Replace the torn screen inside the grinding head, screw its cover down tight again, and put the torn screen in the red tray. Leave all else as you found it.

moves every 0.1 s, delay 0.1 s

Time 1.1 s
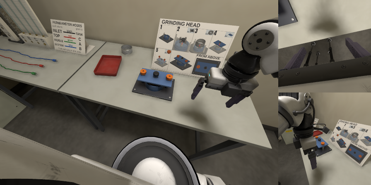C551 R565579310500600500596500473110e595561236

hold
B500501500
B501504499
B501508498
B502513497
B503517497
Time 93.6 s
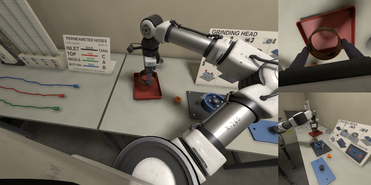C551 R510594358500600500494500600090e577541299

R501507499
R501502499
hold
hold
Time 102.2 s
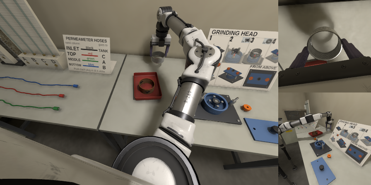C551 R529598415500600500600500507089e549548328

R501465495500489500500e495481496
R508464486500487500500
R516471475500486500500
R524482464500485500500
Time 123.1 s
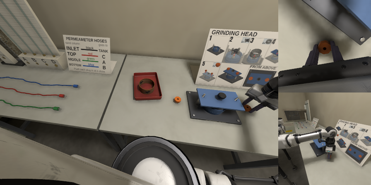C551 R636616326500600499435500576032e596565245

R501490500e499492500
R501481499e499487501
R500475499e499486502
R500478500e499490502
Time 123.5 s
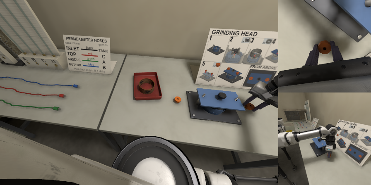C551 R637610326500600500435500576032e596562245

R499486500e499493501
R499493500
hold
hold
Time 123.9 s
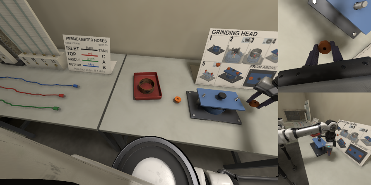C551 R636605326500600499435500576032e596559246

hold
R500495500500499500500
R500487501500498500500
R500476501500496500500
R498467501500495500500
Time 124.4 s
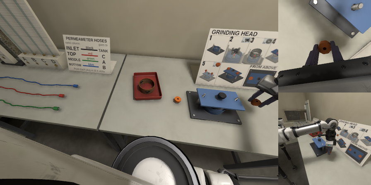C551 R636601326499600499433500574032e596558246

R490462501500494500500e496479501
R479465502500493500500e496480498
R467476502500493500500e496487490
R458489502500493500500e497494487
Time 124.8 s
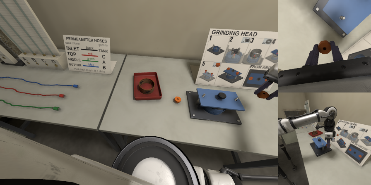C551 R630587327500600500426500568032e594551247

R457497502500493500500e498498488
R462500503500494501500e499500492
R474504503500496501500
R485509502500497501500
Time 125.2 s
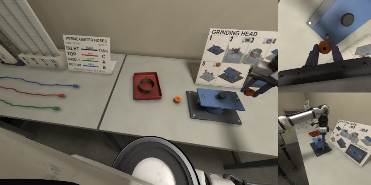C551 R614585327500600500420500561032e593549242

R494513501500497501500
R498512500
R500507500500499500500
R500502500
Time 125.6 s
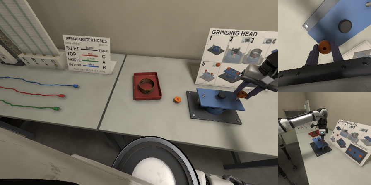C551 R611590328500600500418500558032e594552241

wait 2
R501502499
R501503499
R501504499
R500504500
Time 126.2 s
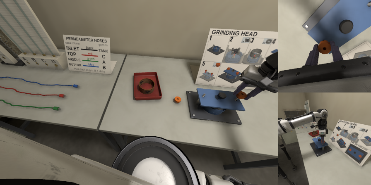C551 R611591327500600500418500558032e594552241

R500505500
R500504500
hold
R500501500
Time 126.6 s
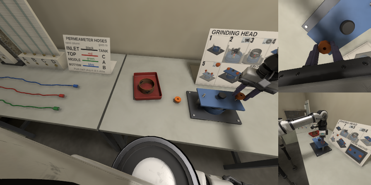C551 R611593327500600500418500558032e594554240

hold
hold
R500502500
R500504499
R501506499
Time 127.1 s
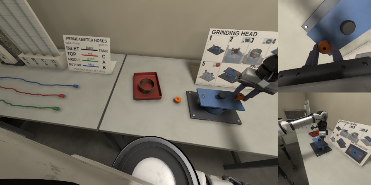C551 R612594327500600500418500558032e594554240

R501506499500503500500e499498497
R500504499500515500500
R501502499500529500500
R501502499500544500500e498493497
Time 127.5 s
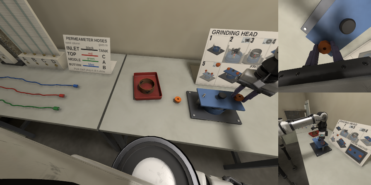C551 R612595327500600500427500569032e594553240

R501502499500555500500
R501502499500560500500e497490497
R501502499500561500500
R501502499500561500500e497488499
